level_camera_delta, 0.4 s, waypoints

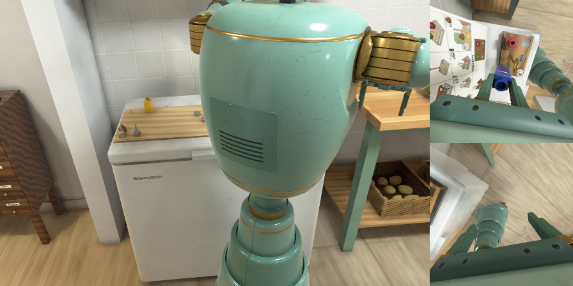R 518 474 953, 0 100 0, 81 0 -58, 110. L 292 390 1288, -1 100 0, -1 0 -100, 33. Base. Camera 673, -2 52 85, 100 4 0

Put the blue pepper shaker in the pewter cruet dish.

R500499500500500500500 L575514423500500499467 B500500500
